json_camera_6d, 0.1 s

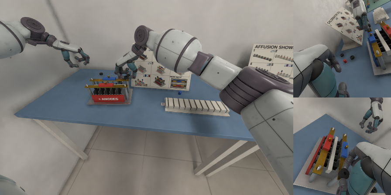R -122 -116 606, 0 76 65, -98 -13 15, 11, tips 22 36 133, 27 80 135, 9 55 88. L -436 -213 659, 13 71 69, -91 36 -21, 18, tips 25 -32 134, 25 -85 135, 9 -55 92. Camera 419, 0 -76 -65
{"right": {"position": [-0.122, -0.116, 0.606], "rotation": [-0.199, 0.637, -0.744, -0.980, -0.127, 0.153], "gripper": 0.011, "thumb": [0.022, 0.036, 0.133], "index": [0.027, 0.080, 0.135], "middle": [0.009, 0.055, 0.088]}, "left": {"position": [-0.436, -0.213, 0.659], "rotation": [0.397, 0.602, -0.693, -0.909, 0.364, -0.205], "gripper": 0.018, "thumb": [0.025, -0.032, 0.134], "index": [0.025, -0.085, 0.135], "middle": [0.009, -0.055, 0.092]}}

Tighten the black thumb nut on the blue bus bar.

{"right": {"position": [-0.122, -0.115, 0.606], "rotation": [-0.199, 0.638, -0.744, -0.980, -0.127, 0.153], "gripper": 0.012, "thumb": [0.025, 0.034, 0.133], "index": [0.026, 0.082, 0.135], "middle": [0.009, 0.055, 0.088]}, "left": {"position": [-0.436, -0.213, 0.659], "rotation": [0.397, 0.602, -0.693, -0.909, 0.364, -0.205], "gripper": 0.018, "thumb": [0.025, -0.032, 0.134], "index": [0.025, -0.086, 0.135], "middle": [0.009, -0.055, 0.093]}}
